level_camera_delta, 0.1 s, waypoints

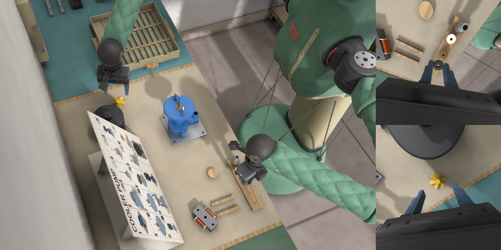R -210 1231 917, 0 100 0, -100 0 5, 68. L 258 1227 564, 0 100 0, 79 0 61, 25. Base. Camera 1306, 4 85 53, 100 -5 0

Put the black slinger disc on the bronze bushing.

R499501500 L441441561500500500489 B500500500
